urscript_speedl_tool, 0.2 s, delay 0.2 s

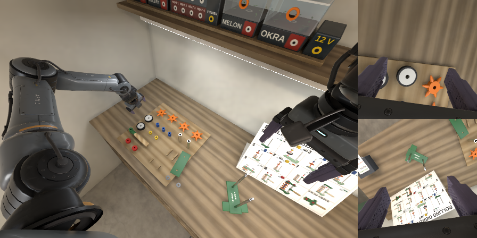R 226 290 130, 0 100 0, -53 0 85, 94. L -259 695 641, -3 90 44, 62 -33 71, 94. Base. Camera 837, 0 79 61, 100 0 0

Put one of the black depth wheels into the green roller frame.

speedl(in_tool([0.000, 0.000, 0.000, 0.00, 0.00, 0.00]), a=5) # right
rq_move(0) # right
speedl(in_tool([-0.091, 0.004, 0.090, -0.08, 0.32, 0.84]), a=5) # left
rq_move(0) # left
set_base([0.000, 0.000, 0.00])
